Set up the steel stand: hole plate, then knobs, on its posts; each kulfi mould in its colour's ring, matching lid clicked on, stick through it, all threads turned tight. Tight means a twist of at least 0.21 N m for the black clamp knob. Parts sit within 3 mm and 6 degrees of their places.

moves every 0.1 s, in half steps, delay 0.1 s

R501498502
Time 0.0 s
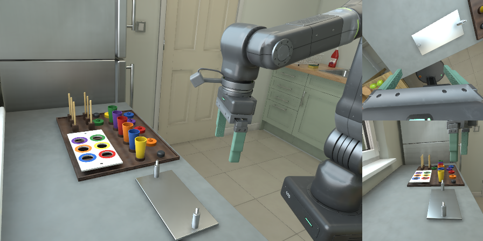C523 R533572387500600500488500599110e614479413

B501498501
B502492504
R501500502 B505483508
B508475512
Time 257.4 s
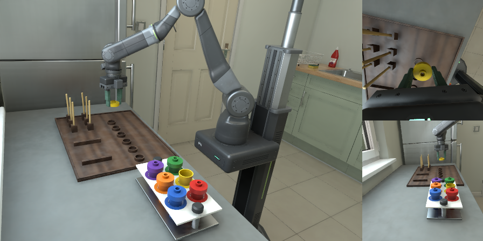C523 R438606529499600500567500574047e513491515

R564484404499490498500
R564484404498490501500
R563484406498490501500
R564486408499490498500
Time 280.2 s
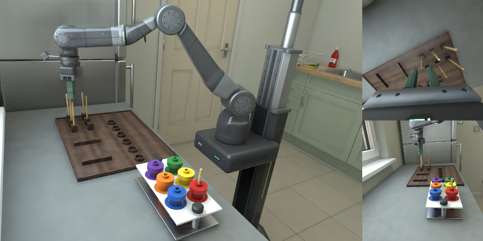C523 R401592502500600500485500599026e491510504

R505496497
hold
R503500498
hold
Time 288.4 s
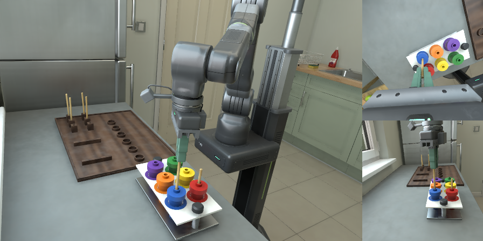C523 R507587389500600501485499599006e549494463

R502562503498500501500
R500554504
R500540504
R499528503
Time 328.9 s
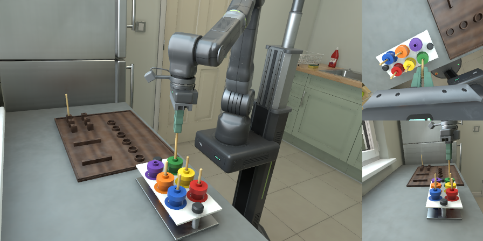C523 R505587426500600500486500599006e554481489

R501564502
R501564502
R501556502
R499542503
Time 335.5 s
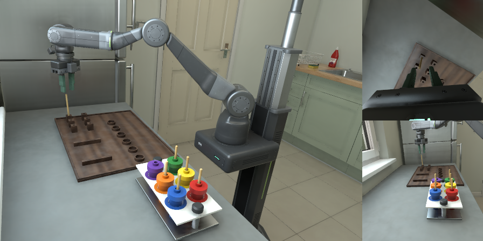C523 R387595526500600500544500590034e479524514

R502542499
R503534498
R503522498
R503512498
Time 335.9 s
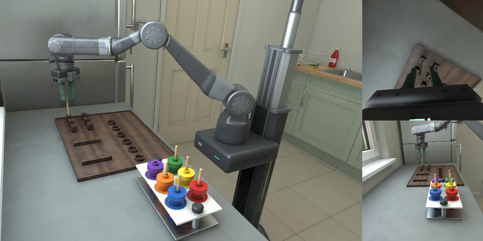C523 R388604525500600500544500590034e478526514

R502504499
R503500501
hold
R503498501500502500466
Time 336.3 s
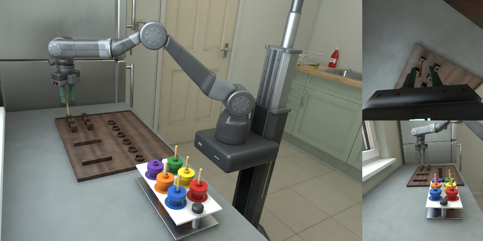C523 R387605525500600500544500590034e478526514

hold
hold
hold
hold
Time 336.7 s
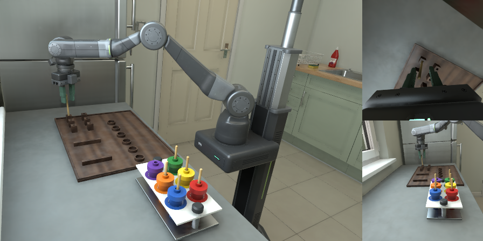C523 R387605525500600500545500589013e477526514

R503498498
hold
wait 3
R503486501
R503472501
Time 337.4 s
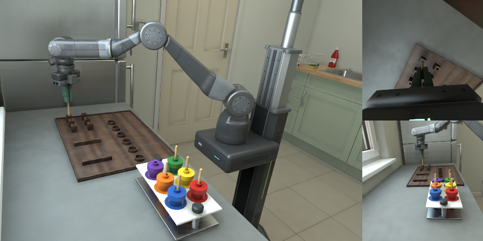C523 R387604525500600500545500589006e478526514

R504450500
R507430496
R518414483500498500500
R533412466500496500500
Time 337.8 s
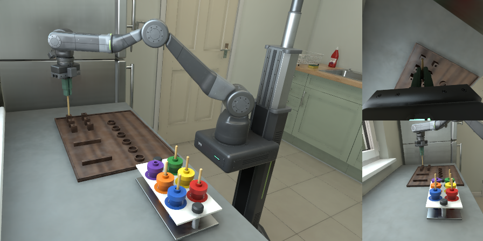C523 R388593525500600500545500589006e481521513

R551424449500494500500
R564440436500494500500
R572456429500494500500
R576466424499494498500
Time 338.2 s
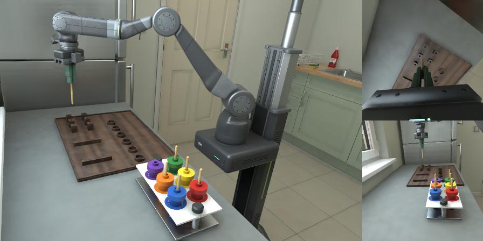C523 R399578513499600500541500591006e494507508

R576476424499492498500
R578484423500492500500
R577488422500492500500
R577490422500494500500
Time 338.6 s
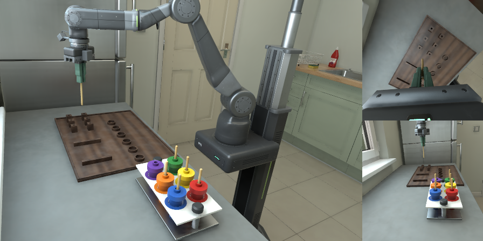C523 R415574497500600500536500593006e508496502

R578494423499494498500
R579494422499492498500
R577494422500492500500
R577494422500492500500
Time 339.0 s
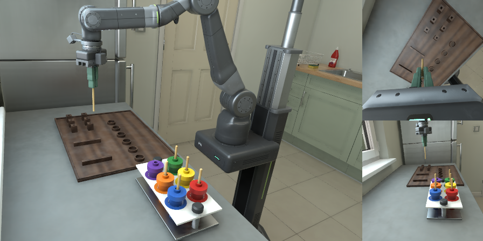C523 R432573480500600500531500595006e521490498

R578494423499492498500
R578496423497494499500
R578496423498494501500
R578494423500492500500
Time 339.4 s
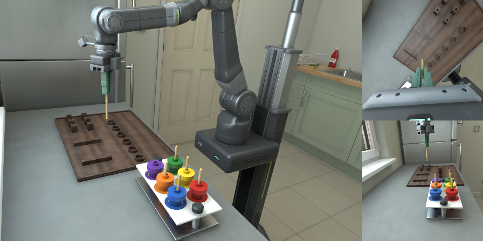C523 R448572462500600500526500596006e532486495

R576494424499492498500
R576496424499494498500
R576496424500494500500
R578494423500492500500
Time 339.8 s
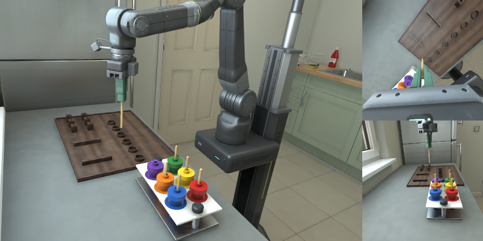C523 R464572446500600500521500598006e540484491

R578496423499492498500
R576498424499492498500
R572500429497494499500
R566506435498494501500
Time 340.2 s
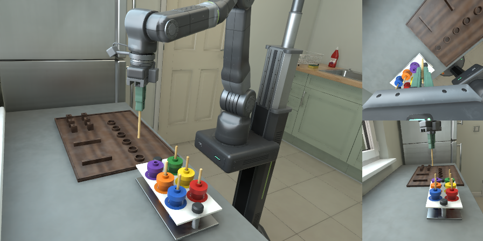C523 R482571427500600500515500599006e546483488

R554514449500494500500
R540520462
R523520479499498498500
R509518492
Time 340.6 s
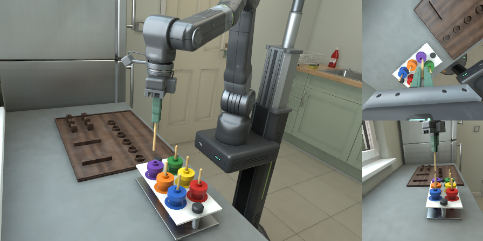C523 R491575418500600501512499599006e548484483

hold
hold
hold
hold
hold
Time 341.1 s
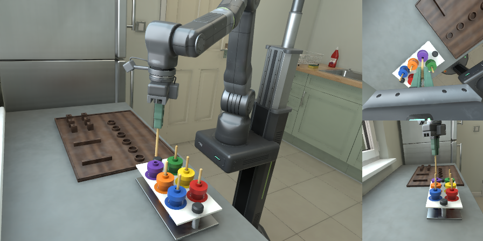C523 R491577417500600500512500599006e548485483

R499500505
hold
hold
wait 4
R502508503
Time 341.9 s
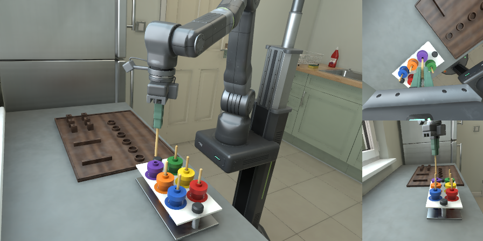C523 R491577418500600500512500599006e548485483

R501520502
R503528501
R503534501
R501546502498500501500
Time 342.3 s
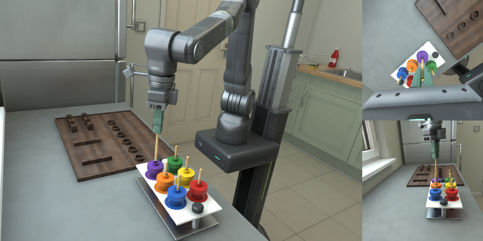C523 R491583418500600500512500599006e547485481

R499558503
R499564503
R501564502
R501554502
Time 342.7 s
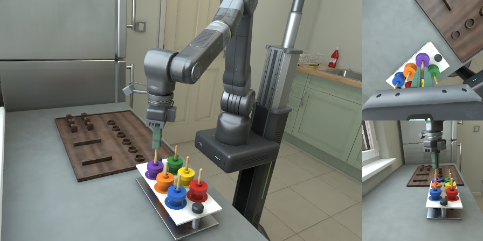C523 R491596418500600500512500599006e544488476

R501542502
R502526503
R502516503
R501506502
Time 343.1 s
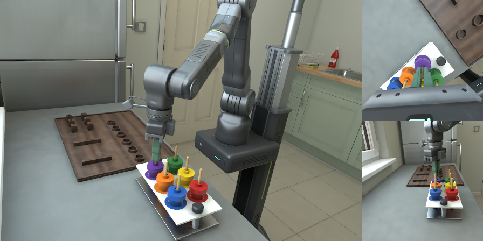C523 R491604418500600500512500599006e542490473

R501500502500500500520
R501498502
hold
hold
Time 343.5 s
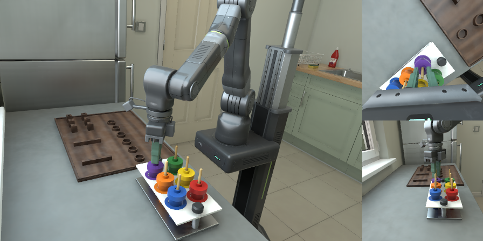C523 R491604417500600500512500599026e542490473

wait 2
R502490503
R502476503
R505456501500496500500
R512440500500494500500
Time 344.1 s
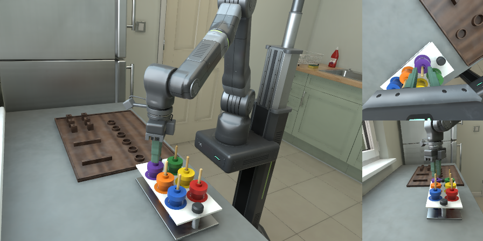C523 R491600418500600500511500599026e543489475

R522424498500490500500
R533412497500484500540
R539406495500480500540
R545410494500476500540
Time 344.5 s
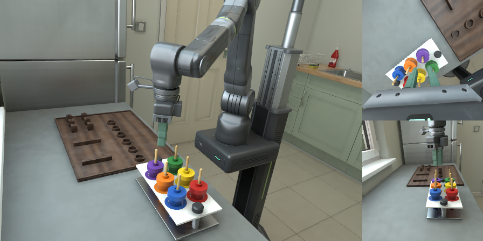C523 R497583416500600500502500600026e550484483

R544418492500476500540
R543428493500478500527
R536442495500480500500
R530454496502484499500
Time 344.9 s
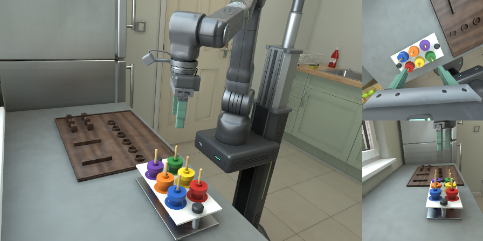C523 R506566415499600500484500599080e556481489

R522470498502490499500
R512482500499494498500
R505490501
hold
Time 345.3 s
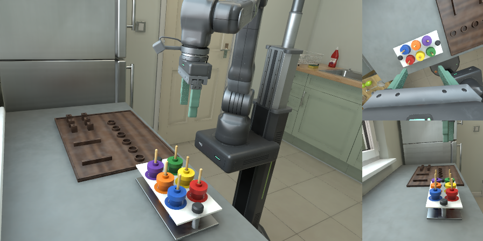C523 R510561414500600500477500597080e557480491

R501500502
hold
hold
hold
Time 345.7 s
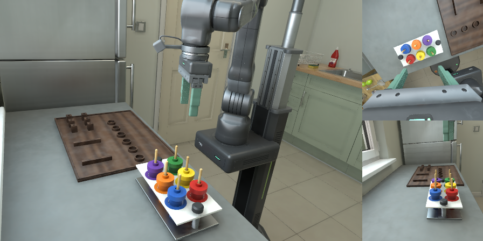C523 R510561414500600500477500597080e557481491

hold
hold
hold
hold
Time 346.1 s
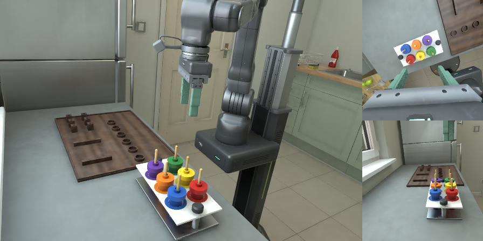C523 R510561414500600500477500597080e557481491

done
